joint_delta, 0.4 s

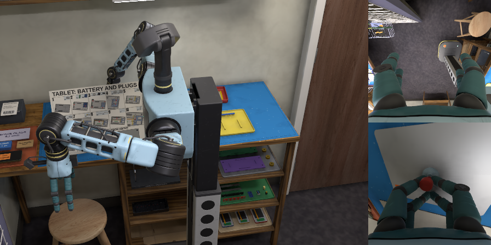R joints 21 108 -78 94 -46 20 -44, 285 -604 883, 31 0 -95, -95 -2 -31, 5, tips 19 -11 132, 19 10 129, -19 6 130, -19 -4 130. L joints -1 120 20 96 123 -103 106, 388 410 1290, 0 0 -100, 0 -100 0, 112, tips 19 66 131, 19 -66 131, -19 -66 131, -19 66 131. Torso joints 790. Base. Camera 207 1409 2227, -13 -80 -59, -99 16 1

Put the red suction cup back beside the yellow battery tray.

R627507368512614457354495t500527485i500468479m500467475r500532475 L500501501501501500501500 B500500500
